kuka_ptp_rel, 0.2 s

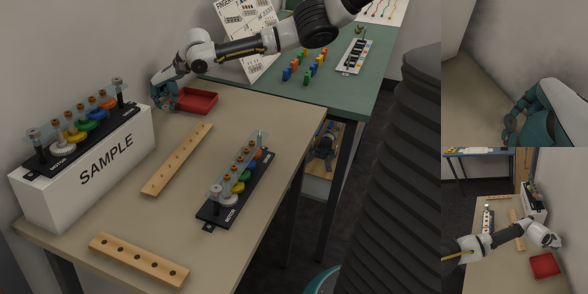R joints 21 40 47 24 -41 21, 443 -655 36, 0 0 -100, 76 -65 0, 11, tips 15 28 124, 15 64 125, 7 45 62, -10 42 56, -21 41 51. Torso joints 450. Base. Camera 765 300 608, -38 -71 -59, -88 47 0

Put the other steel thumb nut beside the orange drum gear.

PTP_REL {A1 -1.98, A2 0.71, A3 3.45, A4 -0.04, A5 -1.56, A6 1.89}
GRIP(0.0)
